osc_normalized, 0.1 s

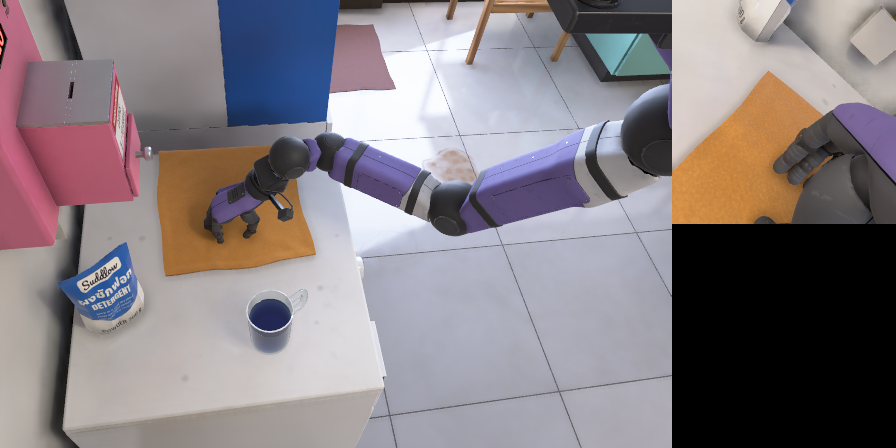R 566 -219 17, -1 1 -100, 100 6 -1, 38, tips 15 21 122, 21 74 123, 4 74 123, -12 74 120, -28 76 107. Base. Camera 533 452 1009, -15 -56 -81, -99 13 9

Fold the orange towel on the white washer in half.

[-0.001, 0.001, -0.022, 0.000, 0.000, 0.000, 0.17, 0.000, 0.000, 0.000, 0.000, 0.000, 0.000, 0.000, 0.000, 0.000, 0.000, 0.000, 0.000, 0.000, 0.000, 0.000, 0.000, 0.000, 0.000]
